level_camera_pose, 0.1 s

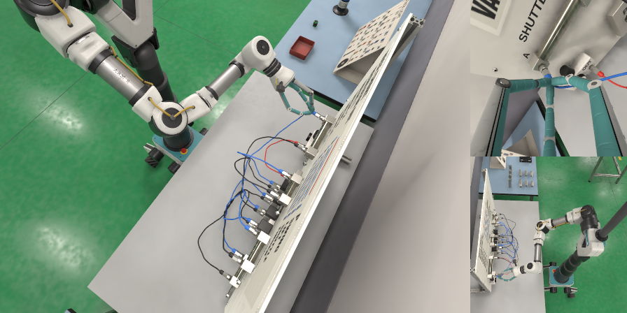R 295 753 508, 74 54 -40, -48 84 26, 0, tips 0 0 195, 4 8 197, -6 7 198. Base. Camera 1038, 2 92 39, 100 -2 0
R574688377574554460452584526000t500500500i500500500m500500500 B500500500

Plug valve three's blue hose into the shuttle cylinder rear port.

R576689374574553458453585526017t500509496i482484491m521484490
